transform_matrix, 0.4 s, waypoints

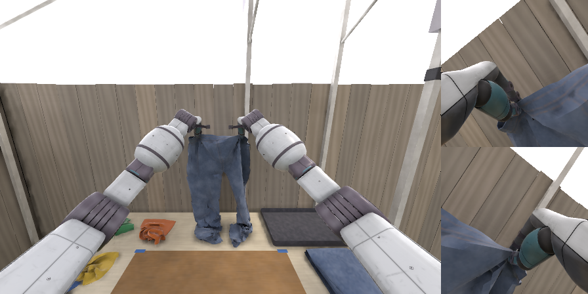R 1028 -126 1486, 67 -1 -75, 75 0 67, 0, tips 19 43 153, 26 65 155, 5 62 153. L 1026 136 1488, 67 1 -74, -74 0 -67, 0, tips 21 -46 154, 33 -62 155, 5 -62 154. Base. Head 0 12. Camera 126 0 1600, 98 0 -21, 0 -100 0
right matrix: 0.003 0.745 0.667 1.028 1.000 0.002 -0.007 -0.126 -0.007 0.667 -0.745 1.486; gripper: 0.000; thumb: 0.019 0.043 0.153; index: 0.026 0.065 0.155; middle: 0.005 0.062 0.153
left matrix: 0.009 -0.745 0.667 1.026 -1.000 -0.004 0.009 0.136 -0.004 -0.667 -0.745 1.488; gripper: 0.000; thumb: 0.021 -0.046 0.154; index: 0.033 -0.062 0.155; middle: 0.005 -0.062 0.154
base: 0.000 0.000 0.000
head: -0.001 0.210

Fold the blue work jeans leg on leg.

right matrix: 0.004 0.770 0.638 0.995 1.000 -0.001 -0.005 -0.126 -0.003 0.638 -0.770 1.403; thumb: 0.024 0.072 0.143; index: 0.029 0.044 0.147; middle: 0.006 0.056 0.150
left matrix: 0.010 -0.768 0.640 0.994 -1.000 -0.008 0.006 0.135 0.001 -0.640 -0.768 1.404; gripper: 0.001; thumb: 0.025 -0.074 0.143; index: 0.029 -0.043 0.147; middle: 0.006 -0.054 0.150
head: -0.001 0.213
